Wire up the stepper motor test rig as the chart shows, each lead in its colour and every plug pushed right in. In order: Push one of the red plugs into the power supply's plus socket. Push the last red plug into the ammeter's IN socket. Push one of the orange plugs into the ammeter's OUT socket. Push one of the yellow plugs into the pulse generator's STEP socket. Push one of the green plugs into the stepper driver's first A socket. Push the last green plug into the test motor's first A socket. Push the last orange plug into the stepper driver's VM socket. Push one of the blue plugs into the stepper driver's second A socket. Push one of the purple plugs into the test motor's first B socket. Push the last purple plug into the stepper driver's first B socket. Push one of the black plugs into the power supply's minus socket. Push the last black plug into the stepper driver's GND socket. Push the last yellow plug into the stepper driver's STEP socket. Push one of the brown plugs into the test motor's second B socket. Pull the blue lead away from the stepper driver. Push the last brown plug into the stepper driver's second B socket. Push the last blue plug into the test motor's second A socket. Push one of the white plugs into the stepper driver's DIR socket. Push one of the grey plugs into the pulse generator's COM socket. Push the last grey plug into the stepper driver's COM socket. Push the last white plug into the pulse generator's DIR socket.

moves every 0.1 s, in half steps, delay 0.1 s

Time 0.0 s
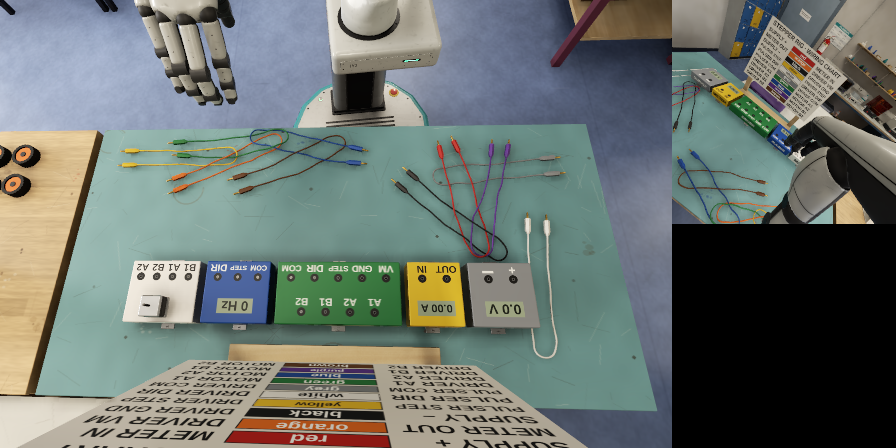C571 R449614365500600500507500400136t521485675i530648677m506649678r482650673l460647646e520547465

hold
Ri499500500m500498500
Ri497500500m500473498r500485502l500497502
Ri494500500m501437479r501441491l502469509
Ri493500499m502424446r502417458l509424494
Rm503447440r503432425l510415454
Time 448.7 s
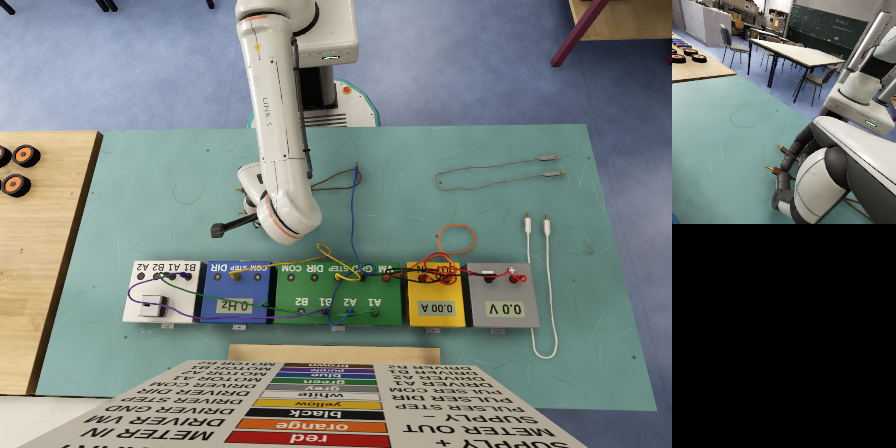C571 R443689323472595491470500595000t524554655i526578657m509563592r486559582l469559574e467587393

hold
R498496502
R498498502
hold
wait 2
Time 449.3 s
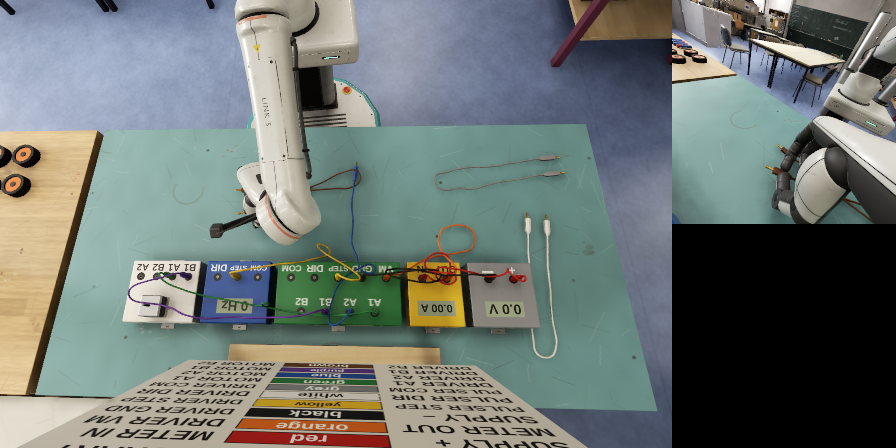C571 R443689323472595491470500595000t524554655i526578657m509563592r486559582l469559574e467587393

R494486501498502500500t501506497i501494497l501499501
R490472500496504497500t502510495i502490495
R484466499493508491500t501511494m500500499r500501499l500500499
R480466499490512486500t501512494i502489494m500500498r500501498
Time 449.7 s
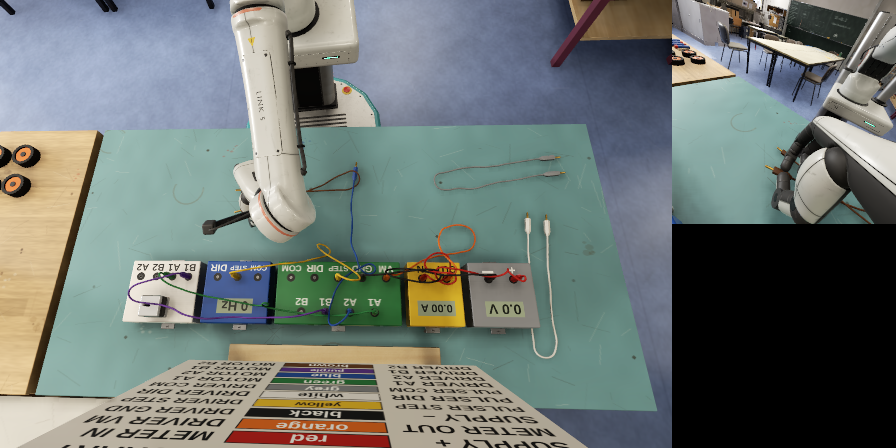C571 R441684322474596489473504596000t525554654i526578657m509563592r486560582l469558574e465584394

R476468500491516482500l500501498
R476468498489518480500t501508496i502492496m500501498r500501498
R474472498489518480500t501507497i501493497
R474474500491518480500t501506497i501494497
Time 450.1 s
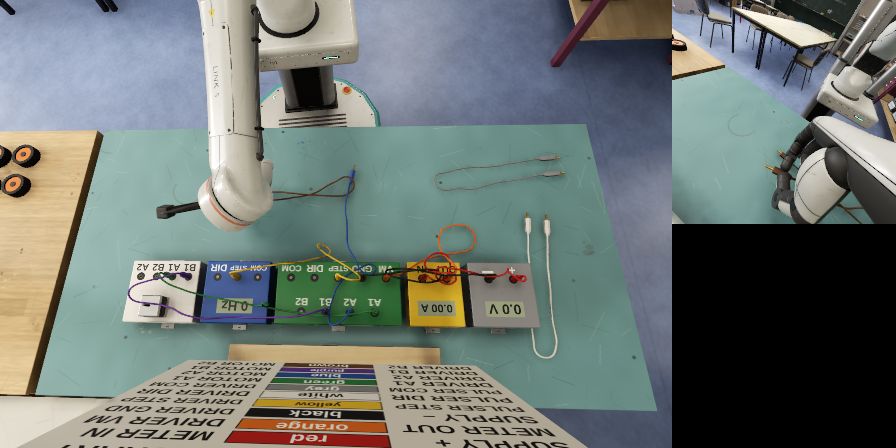C571 R437678321486598483487515598000t525554654i526578657m509564589r486561580l469559572e458579398

R472478499491520478500t501507497
R472478497490520478500t501508496i502493496
R472480495489518480500t501509496i502492496
R474482496489518480500t501510495i502491495
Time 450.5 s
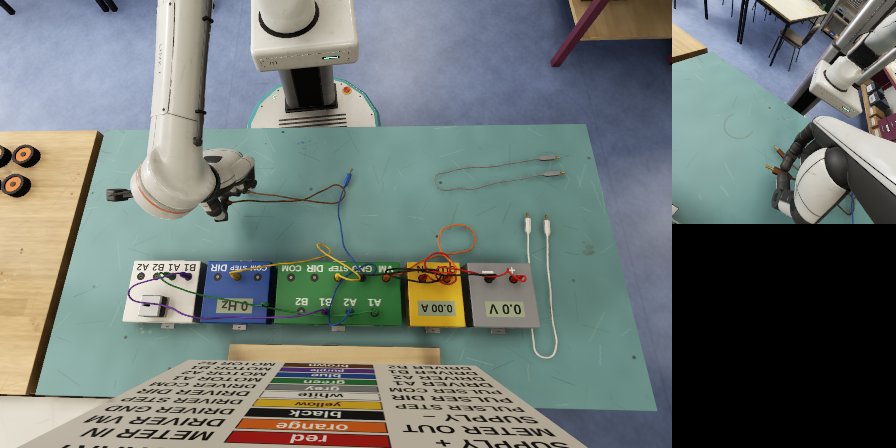C571 R432673320498597477505523597000t525554654i527578657m509564589r486561580l469559572e451576401

R474482496489518480500t501511495i501490495
R474482498489518480500t501511494i501489494
R474484498490518478500
R472486495490518478500
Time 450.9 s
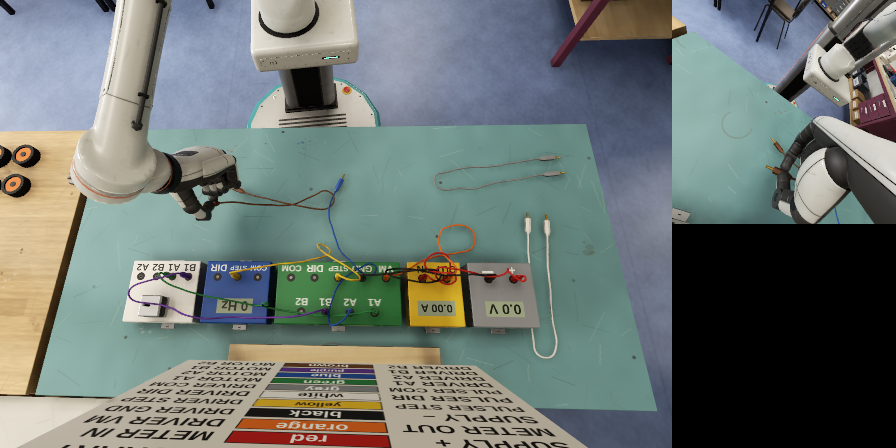C571 R427670318510595469522528593000t524554655i526578657m509564589r486561580l469559572e444575404

R472488495489518480500
R474488496489518480500
R476488496487518480500
R474488496487518480500t501510495i502491495
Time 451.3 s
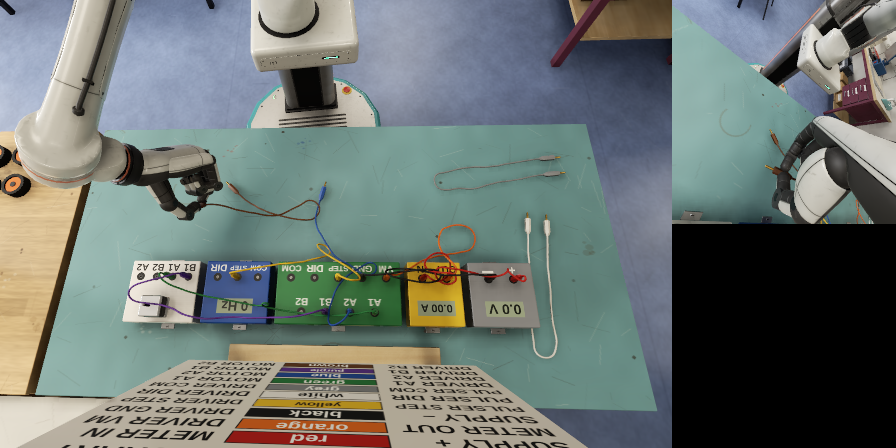C571 R422667316519589459540531586000t524554655i526578657m509564589r486561580l469559572e437574406

R475488494490518478500t501511494i502490494
R475490494490516478500i502489494
R477492494487516480500
R479492494487518480500
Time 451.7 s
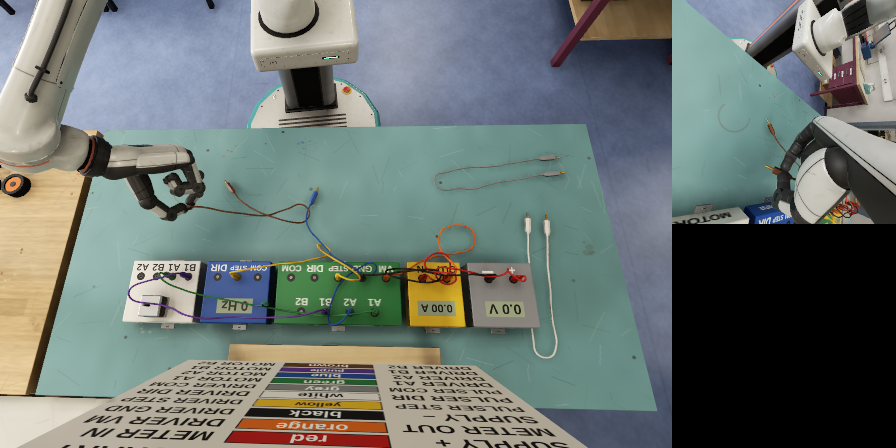C571 R417665314526582449556530577000t524554655i526578657m509564589r486561580l469559572e431575409

R477492494489518480500
R477492492489518480500t502510495i502491495
R477492492487518480500t501511494i502490494
R475494490487518480500i502489494
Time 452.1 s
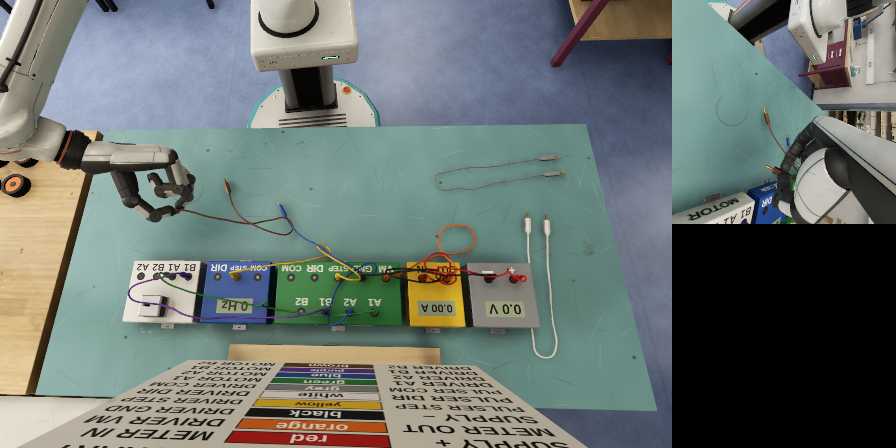C571 R412663311530573438571526566000t524554655i526578657m509564589r486561580l469559572e425576411

R475496490487518480500
R476496488487518480500
R476494488487518480500
R474496485487518482500t502510495i502491495
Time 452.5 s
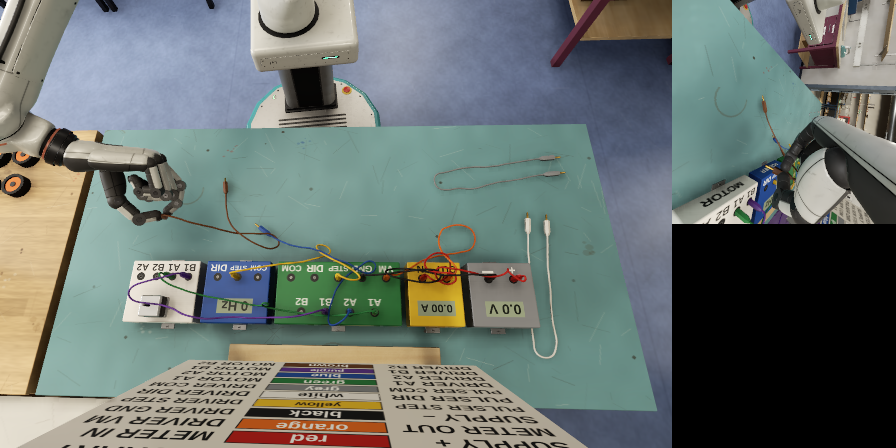C571 R406661307532562428583519553000t524554655i526578657m509564589r486561580l469559572e419578412

R474498484487518482500t502511494i502490494
R479498482487518482500i502489494
R477500482487518480500
R477502478485518479500
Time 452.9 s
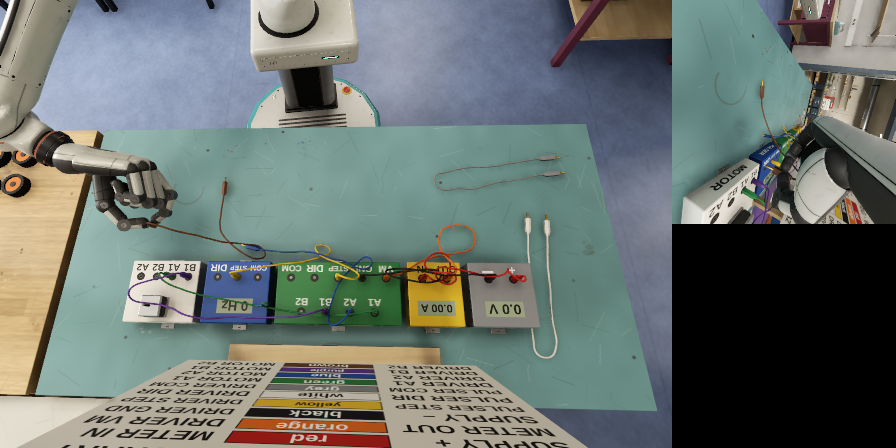C571 R401661302529550419591510539000t524554655i526578657m509564589r486561580l469559572e414581412

R476504474485518481500
R479506466485518481500
R481512456483518481500
R486518451485516483500
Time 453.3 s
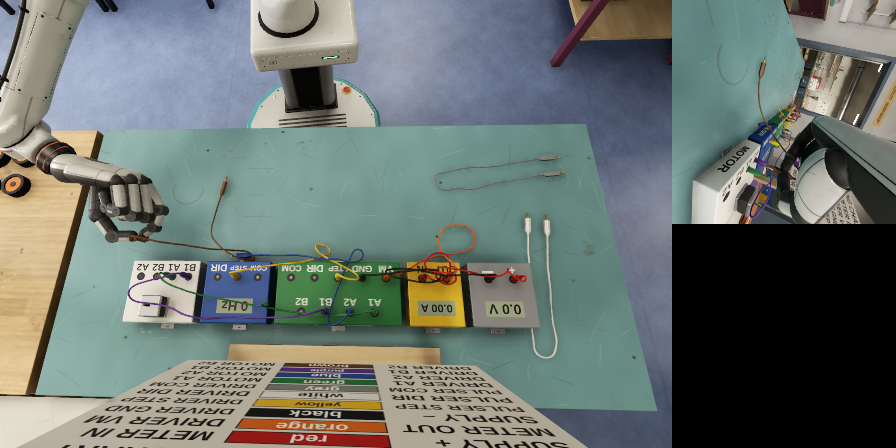C571 R395662293524537410597500526000t524554655i526578657m509564589r486561580l469559572e410588410

R495518455487508492500
R503514460490502498500
R507512471494500501500
R510508479495498503500
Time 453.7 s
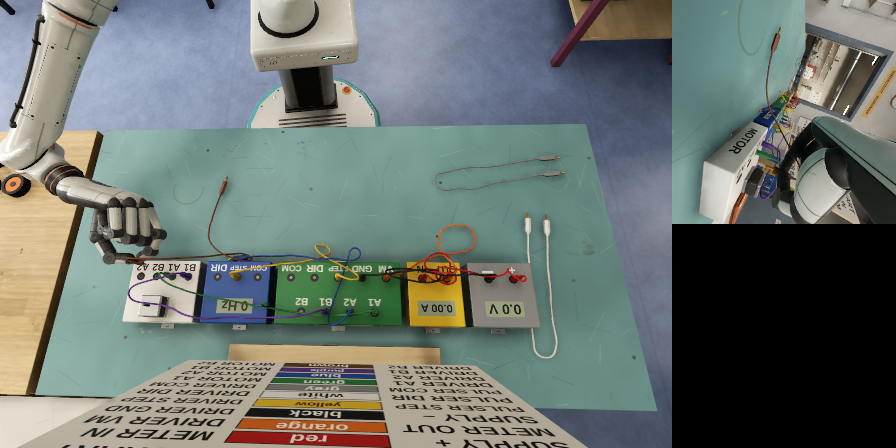C571 R395666284523530407597498523000t524554655i526578657m509564589r486561580l469559572e408597405

R508502489t501510495i502491495
Rt501506497i501494497
R502498502t501505497i501495498
hold
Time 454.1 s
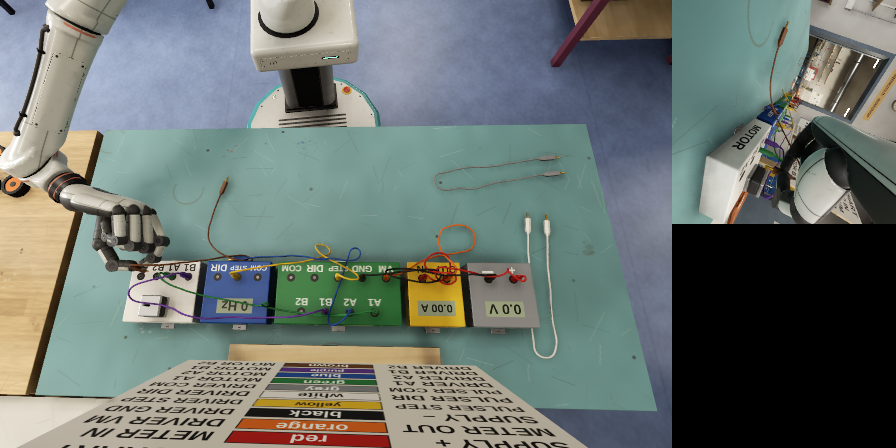C571 R395666282523529407597499524000t524554655i526578657m509564589r486561580l469559572e408598404

hold
hold
R504498503
hold
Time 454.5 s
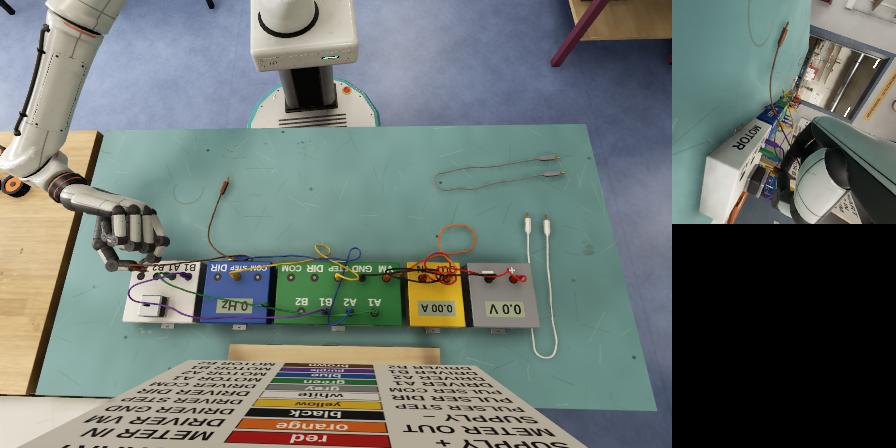C571 R396666282523529407597499524000t525554655i526578657m509564589r486561580l469559572e408598404

R504496503t501506497
Ri501495497
Rt501507497
Ri501494497
